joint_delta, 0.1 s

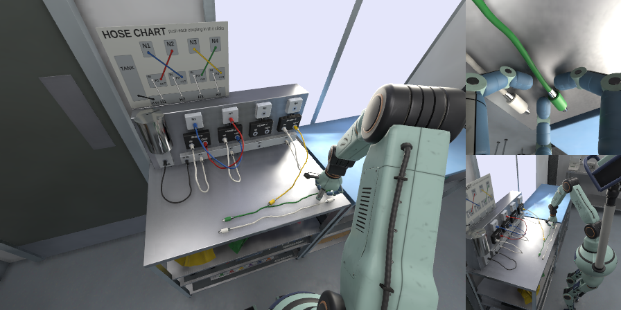R joints 37 39 106 -2 27 24, 374 -322 2, 0 -10 -99, 51 -86 8, 28, tips 0 -22 132, 19 11 132, -19 11 132. Torso joints 291. Base. Head -15 45. Camera 50 189 696, 68 -18 -71, -26 -97 0

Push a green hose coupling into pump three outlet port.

R500507498501494500501t500500500i500501500m500500500 B500500500 E499500
